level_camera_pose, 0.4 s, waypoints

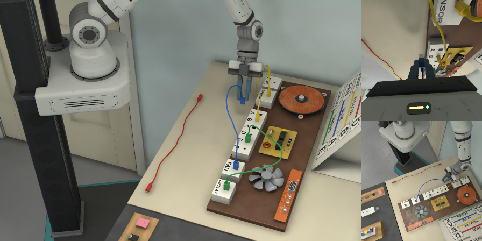R 163 1299 1574, -12 85 -51, 96 -4 -29, 15. Base. Camera 1399, -2 66 75, 100 4 0
R541825643488585449596496471015 B500500500

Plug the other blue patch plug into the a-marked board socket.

R554825639474571435593500463000
